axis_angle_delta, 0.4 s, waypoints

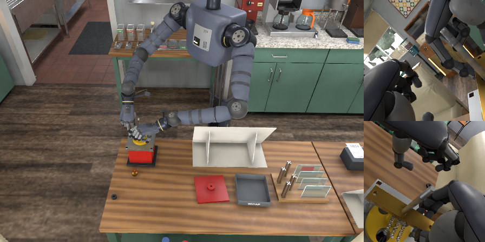R 585 -18 995, -2 5 -100, 70 72 2, 17, tips 16 30 124, 24 62 125, 6 62 125, -10 43 56, -22 42 51. L 625 77 1005, 51 -17 -84, -73 43 -53, 27, tips 16 -18 106, 16 -76 107, 6 -44 74, -10 -40 66, -21 -39 60. Base. Camera 1126 972 2000, -51 -56 -65, -75 66 1

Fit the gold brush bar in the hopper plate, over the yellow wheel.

right position: 0.1 -0.1 -1.8; rotation: -0.37 -0.48 -0.80 0.1; gripper: 0.2; thumb: 0.2 2.8 -1.1; index: -0.3 -1.5 -0.6; middle: -0.1 -1.4 -0.6; ring: 0.0 0.0 0.0; little: 0.0 0.0 0.0
left position: 0.0 0.0 0.0; gripper: 2.7; thumb: 0.0 0.0 0.0; index: 0.0 0.0 0.0; middle: 0.0 0.0 0.0; ring: 0.0 0.0 -0.1; little: 0.0 0.0 0.0
